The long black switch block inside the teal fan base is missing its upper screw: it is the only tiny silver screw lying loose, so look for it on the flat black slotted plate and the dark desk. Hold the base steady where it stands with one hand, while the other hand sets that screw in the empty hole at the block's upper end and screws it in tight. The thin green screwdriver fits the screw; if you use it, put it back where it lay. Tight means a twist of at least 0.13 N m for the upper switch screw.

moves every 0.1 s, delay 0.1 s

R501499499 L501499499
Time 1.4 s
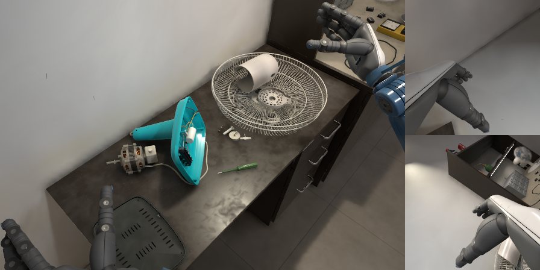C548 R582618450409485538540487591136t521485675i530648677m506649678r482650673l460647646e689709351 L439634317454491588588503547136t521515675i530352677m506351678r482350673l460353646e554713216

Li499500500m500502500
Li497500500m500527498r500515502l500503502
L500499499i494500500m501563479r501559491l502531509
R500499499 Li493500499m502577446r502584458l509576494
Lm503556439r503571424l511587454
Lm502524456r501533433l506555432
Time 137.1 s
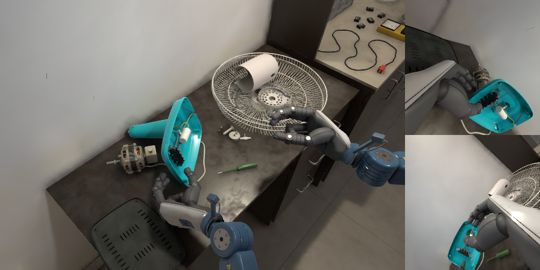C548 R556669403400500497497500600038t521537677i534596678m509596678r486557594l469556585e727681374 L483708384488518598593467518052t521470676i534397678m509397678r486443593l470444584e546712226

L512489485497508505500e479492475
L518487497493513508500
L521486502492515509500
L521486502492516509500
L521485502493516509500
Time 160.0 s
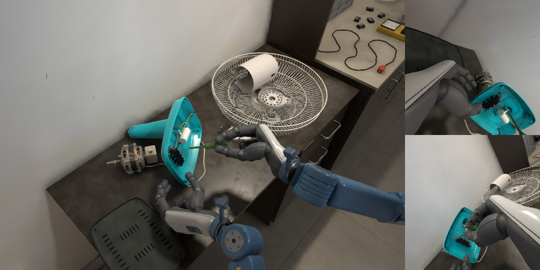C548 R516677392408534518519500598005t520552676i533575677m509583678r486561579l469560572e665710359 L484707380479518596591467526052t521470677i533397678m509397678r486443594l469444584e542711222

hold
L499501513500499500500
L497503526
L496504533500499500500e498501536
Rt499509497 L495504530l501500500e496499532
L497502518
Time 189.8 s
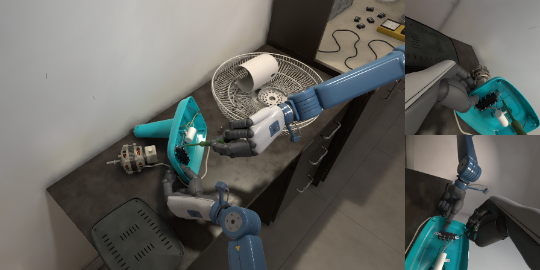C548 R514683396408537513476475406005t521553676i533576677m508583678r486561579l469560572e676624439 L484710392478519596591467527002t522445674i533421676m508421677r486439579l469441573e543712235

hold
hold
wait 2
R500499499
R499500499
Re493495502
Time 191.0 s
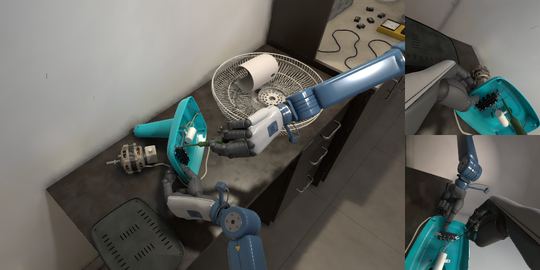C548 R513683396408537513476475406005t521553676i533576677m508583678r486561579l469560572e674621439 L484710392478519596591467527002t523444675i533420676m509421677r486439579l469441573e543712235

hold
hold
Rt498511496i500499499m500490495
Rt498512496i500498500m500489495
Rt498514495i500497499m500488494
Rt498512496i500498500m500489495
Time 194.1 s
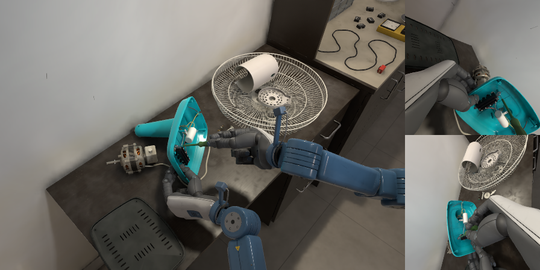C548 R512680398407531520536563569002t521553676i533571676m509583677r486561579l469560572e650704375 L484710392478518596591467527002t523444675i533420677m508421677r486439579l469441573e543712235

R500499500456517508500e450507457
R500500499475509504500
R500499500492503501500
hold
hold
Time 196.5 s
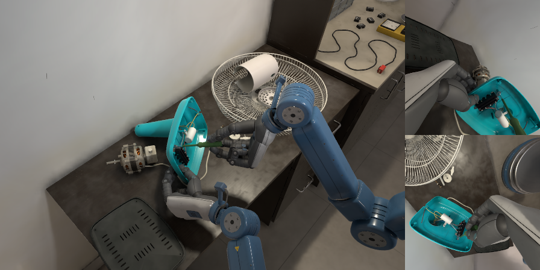C548 R512681399409536520534593491002t521554676i533571676m509583677r486561579l469560572e624707351 L484710392479518596591467527002t523444675i533420677m509421677r486439579l469441573e543712235

R505498501504496501500t502513496m499488495
R506497501504496500500
R506498501503497500500
R504498500t499513496
R502499499501500500500
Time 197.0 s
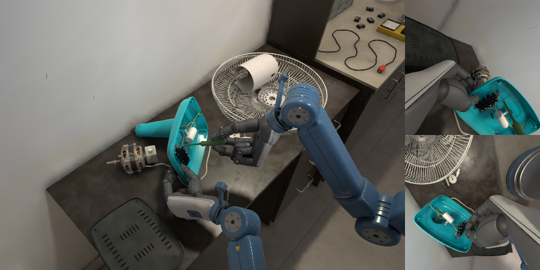C548 R514681399407534516534594499002t523554676i533572676m508582677r486561579l469560572e628708353 L484710392479518596591467527002t523445675i533421677m509421677r486439579l469441573e543712235

R501499499501500500500
hold
R501498500503499500500t498512496
R500497499520493496500e521498524
R499495499539486492500
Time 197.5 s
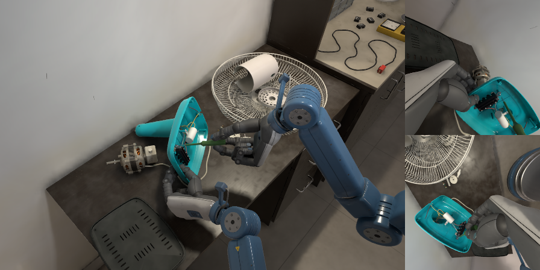C548 R514680399407534516535594505002t523554676i533572676m508582677r486561579l469560572e632708357 L484710392479518596591467527002t523445675i533421677m509421677r486439579l469441573e543712235

R500495498549482491500
R500495496550481491500e543495531
R500496495550481490500t497512496
R499496494550482491500
R499497494550481491500e545478543
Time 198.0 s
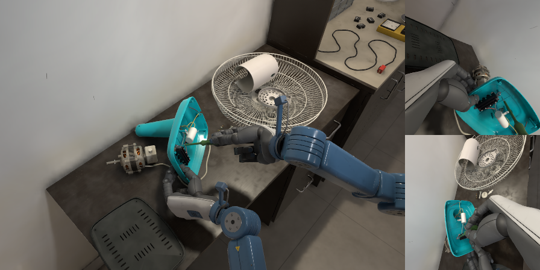C548 R513678398408535517532545583002t523554676i533572676m508582677r486561579l469560572e654703377 L484710392479518596591467527002t523445675i533421677m509421677r486439579l469441573e543712235

R500498494549481491500e542474544
R501499494545483492500e537473540
R501501494541484493500e530469541
R500500495541484494500e526466541
R500502496544482492500e526464539
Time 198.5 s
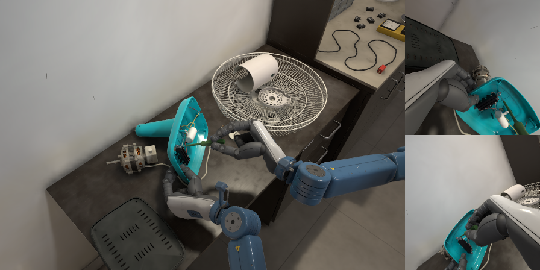C548 R513678395408535518503462593002t522554676i533572676m508582677r486561579l469560572e671688399 L484710392479518596591467527002t523445675i533421677m509421677r486439579l469441573e543712235

R501502496548481491500t496512496e526461537
R502502496549480491500e523459535
R502504497549480490500e520457534
R502504498549480490500e515456533
R502503500550480490500e511454532
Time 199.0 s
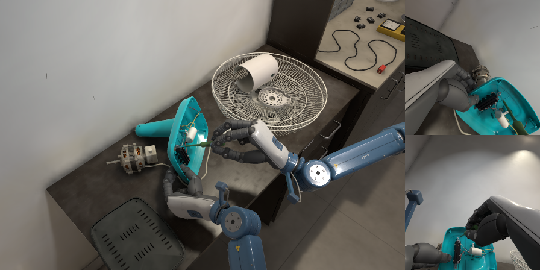C548 R513680393408534518474410534002t522554676i533572676m508582677r486561579l469560572e680672414 L484710392478518596591467527002t523445675i533421677m509421677r486439579l469441573e543712235

R502504501550480490500
R502503502546481490500
R502502502539484491500
R501501502533486492500
R501500502530487492500
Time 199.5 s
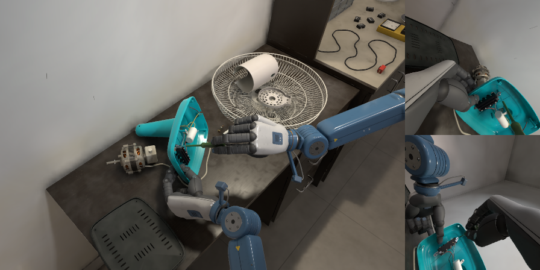C548 R515683394407532518464428441002t522554676i533572676m508583677r486561579l469560572e683646430 L484710392478518596591467527002t523445675i533421677m509421677r486439579l469441573e543712235

R500499502528489493500
R501498502525490493500 Lt502490497i499504499
R500498501524490493500
R499498501521491495500
R497499500511495497500
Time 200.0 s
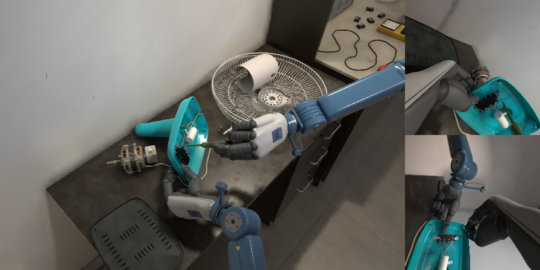C548 R515684395407533517471466410002t522554676i533572676m508583677r486561579l469560572e679629437 L484710392478518596591467527002t523445675i533421677m509421677r486439579l469441573e543712235

R497499500
hold
R499498498500500499500
R500499498t496512496
hold
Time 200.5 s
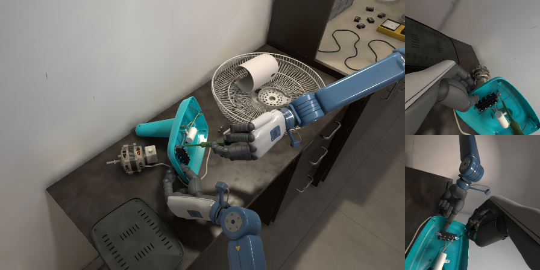C548 R514684395407534516475476406002t522554676i533572676m508583677r486561579l469560572e675623439 L484710392478518596591467527002t523445675i533421677m509421677r486439579l469441573e543712235

hold
hold
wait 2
R499497498
R498496497
R498497498e493494502
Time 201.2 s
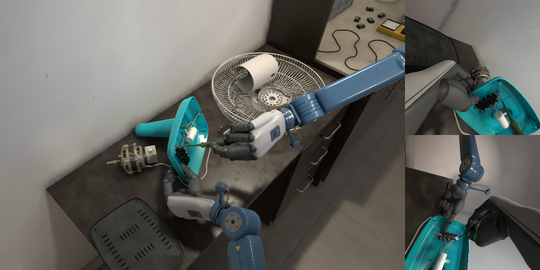C548 R514683395407534516475476406002t521554676i533571676m508583677r486561579l469560572e675623439 L484710392479518596591467527002t523445675i533421677m509421677r486439579l469441573e543712235

Re493491503
R498499499
R498501499
R497500500
R497500499
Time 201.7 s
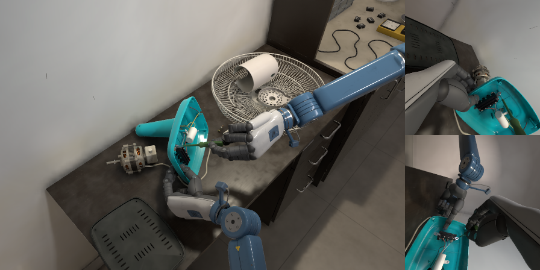C548 R513684395407534516475475406002t521554676i533571676m508583677r486561579l469560572e673621439 L484710392479518596591467527002t523445675i533421677m509421677r486439579l469441573e543712235

R497500499
hold
hold
hold
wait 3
R498499498496501501500
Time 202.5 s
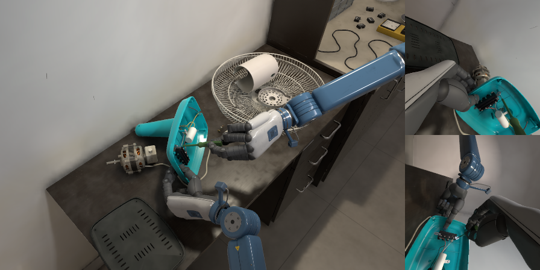C548 R512684395407534516475475406002t521554676i533571676m508583677r486561579l469560572e673621439 L484710392478518596591467527002t523444675i533420677m509421677r486439579l469441573e543712235

R497499498490503502500
R497499496480507504500e502524494
R497498496472511506500e503532491
R497498496467513507500t497512496m500489496e505541487
R497498496465513508500e504545484
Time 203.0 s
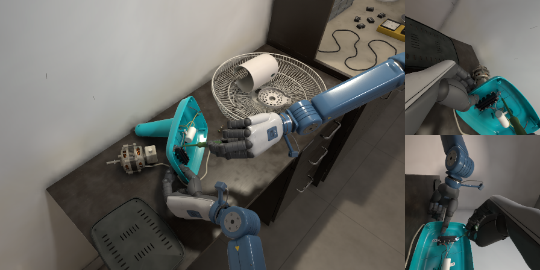C548 R512683394408535516466445423002t518554676i532570675m509583677r486561579l469560572e675634436 L484710392478518596591467527002t523444675i533420678m509421677r486439579l469441573e543712235

R497497496463515509500e502546482
R497497497460516510500t503513496i500499500m499488495e498545481
R498499498469513507500
R498500499485507504500
Rt505513496
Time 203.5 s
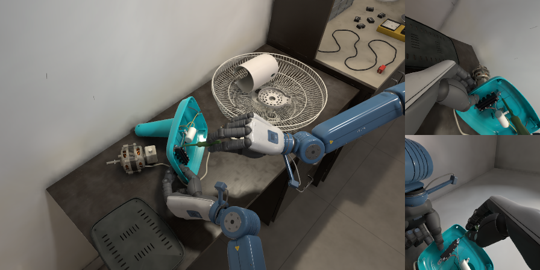C548 R511682393407534515463410476003t516553676i532570676m509584678r486561579l469560572e677650429 L484710392478518596591467527002t523444675i533420678m509421677r486439579l469441573e543712235

hold
R498500499500501500500
Rt505514496m499487494
hold
L502498499
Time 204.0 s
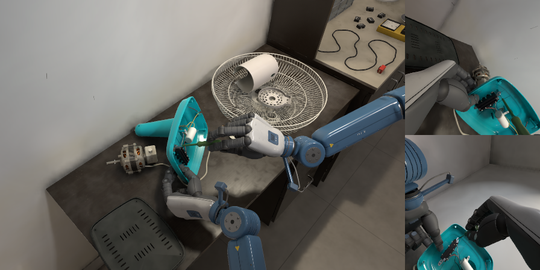C548 R511681394407534516463409480003t517553676i532570676m509584678r486561579l469560572e677651428 L484710392478518596591467527002t523444675i533420678m509421677r486439579l469441573e543712235

hold
hold
R498500498497501501500t506518494i499497499m498485493
R498499498491503502500t506520493i499497498
R498498499483506503500i499496498m499484493
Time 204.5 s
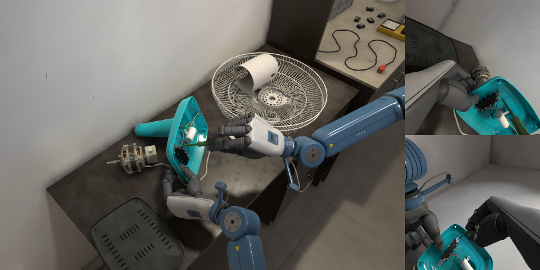C548 R511681394407533516464409481002t518553676i532570676m509583678r486561579l469560572e677652428 L484710392478518596591467527002t523444675i533420678m509421677r486439579l469441573e543712235

R497497499475509505500i499498499
R498497499468512507500e490529484
R498496499461515508500
R497496500457517509500e483537477
R498497500457517509500e480537476
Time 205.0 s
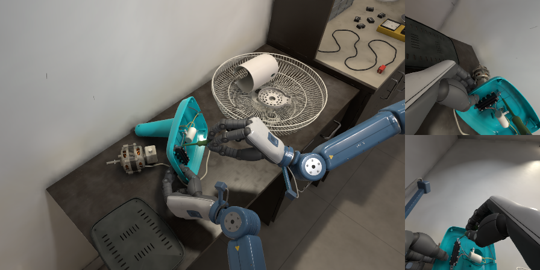C548 R510680394407534515473410534001t520554676i531569675m509583677r486561579l469560572e674663422 L484710392478518596591467527002t523444675i533420678m509421677r486439579l469441573e543712235

R498498500468513506500
R499500499485507502500
hold
hold
R499499499496501501500 Lt501492497
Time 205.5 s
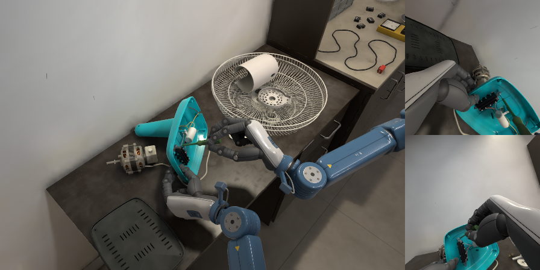C548 R510679395407534516488433573001t520554676i531568675m509583677r486561579l469560572e669674414 L484710392478518596591467527002t523444675i533420678m509421677r486439579l469441573e543712235

R499499501478508505500t505519494i500497499
R499498503459515509500e479528476
R500500503450519510500
R500501503448520510500e470532467
R500503502448520510500
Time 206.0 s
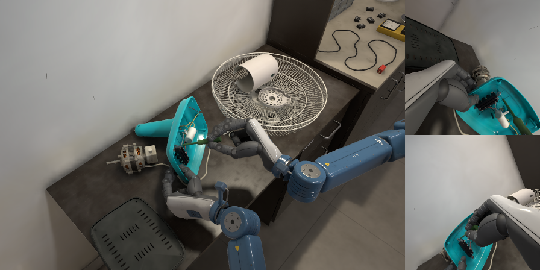C548 R511679397407533516508476597001t520554676i532568675m509583677r486561579l469560572e664683406 L484710392478518596591467527002t523444675i533420678m509421677r486439579l469441573e543712235

R500502502448520510500e466529463
R500503502447519509500
R500501502448519509500t506518494e463524459
R500501501448519509500e461522456
R500502500451518509500e462518457
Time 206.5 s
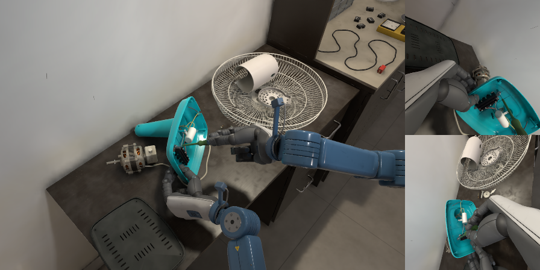C548 R512680400407533516536573558000t520554676i532568675m509583677r486561579l469560572e645700381 L484710392478518596591467527002t523444675i533420678m509421677r486439579l469441573e543712235

R499502499469512506500
R499500499488505502500
hold
hold
hold
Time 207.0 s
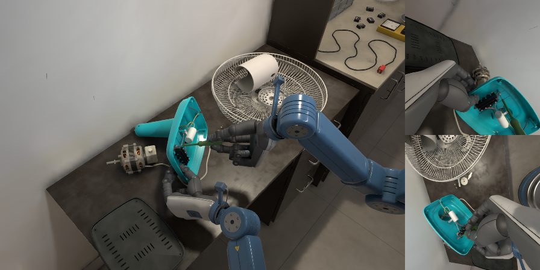C548 R512681400407534516537591521000t521554676i532568675m509583677r486561579l469560572e640703373 L484710392478518596591467527002t523444675i533420678m509421677r486439579l469441573e543712235

hold
R501498499502500500500
R503497498504499499500
R504497498506498499500e505500502
R505497498510496498500e506502497 Lt502490497i500505498m498512495
R504496498525491496500e513503498
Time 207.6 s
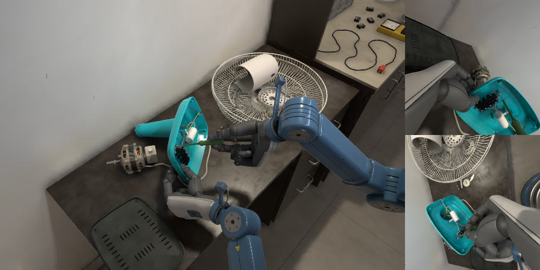C548 R513680399407534516537587532000t523554676i532569675m509582677r486561579l469560572e641703373 L484710392479518596591467527002t523445675i533421677m509422677r486439579l469441573e543712235

R502495497540486493500
R501496496548483491500
R500497497551482491500e538478542
R500498496551482491500
R500498495551481491500t501519494i499497499e536472540
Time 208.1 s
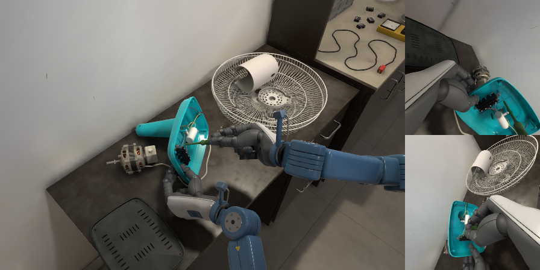C548 R513679398408534517529534589000t523554676i533569675m509581677r486561579l469560572e654699385 L484710392479518596591467527002t523446675i534422677m508422677r486439579l469441573e543712235

R500499494550481490500e534469540
R501500494550481491500e533467538
R501501494550480491500e531466535
R501501495550480491500e528463534
R501502496550480491500e524460533
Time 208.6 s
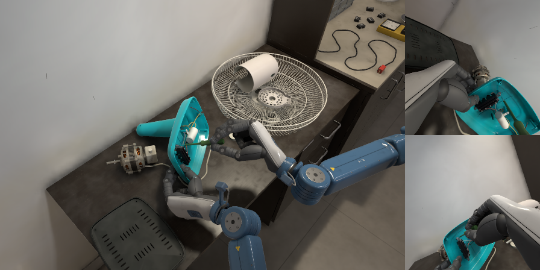C548 R513679395408534517495444582000t523554676i533569676m509582677r486561579l469560572e670683405 L484710392479518596591467527002t523446675i534422677m508422677r486439579l469441573e543712235

R501503496550480490500e521459532
R502503497550480490500e517457531
R502503498550479490500
R502503499550479489500
R502503500549480489500
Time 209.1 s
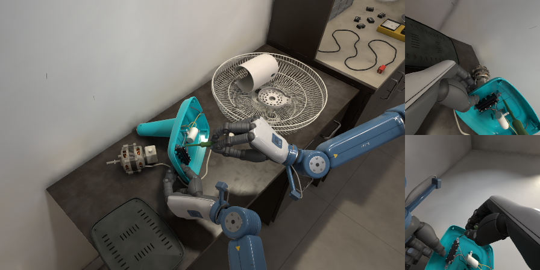C548 R513681393407533518466406497000t523554676i533569676m509582677r486561579l469560572e680662421 L484710392479518596591467527002t523446675i534422677m508422677r486439579l469441573e543712235

R501501501544482491500e499453525
R501501502538484491500
R501500502534486492500t500518493
R500500502530488493500
R499499502527489493500
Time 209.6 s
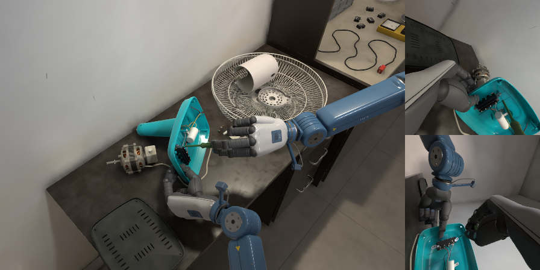C548 R514683394407532517466442426000t523554676i533569676m509582677r486561579l469560572e681640432 L484710392479518596591467527002t523446675i534422677m508422677r486439579l469441573e544712235

R499499502525490493500
R499498502523491494500
R499498501514494496500
R498498499
hold
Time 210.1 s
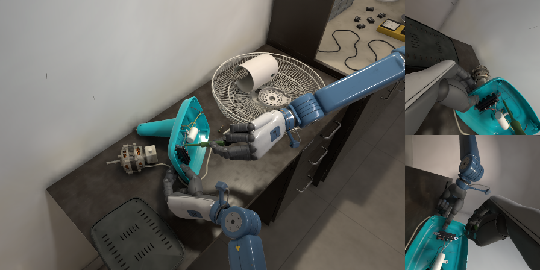C548 R514683395407533516475476406000t523554676i533569676m509582677r486561579l469560572e674622439 L484710392479518596591467526002t523446675i534422677m508422677r486439579l469441573e544712235

R499498499500500499500
R500499499
Rt499518493
hold
hold
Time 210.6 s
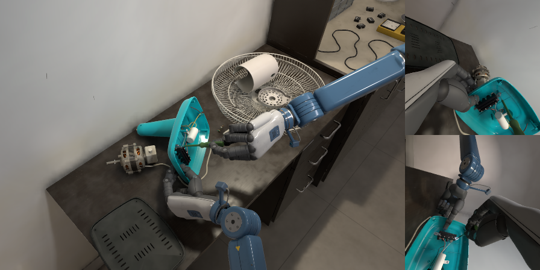C548 R514684395407533516475476406000t523554676i532569676m509582677r486561579l469560572e674622439 L484710392479518596591467526002t523446675i534422677m508422677r486439579l469441573e544712235

R501498499
R501499499
hold
R498500499
R496500500
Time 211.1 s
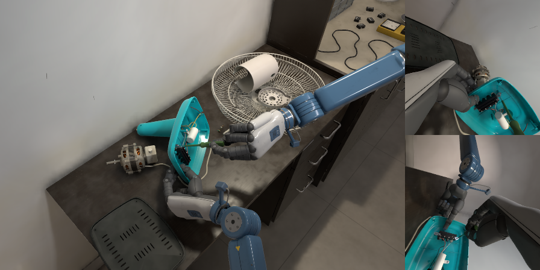C548 R514684395407533516475476406000t523554676i532569676m509582677r486561579l469560572e674622439 L484710392479518596591467526002t523446675i534422677m508422677r486439579l469441573e544712235

R495500500498500500500
R495500499489504502500
R496500497479508504500t498518494
R498500497475510505500
R498499498473510506500e506538487
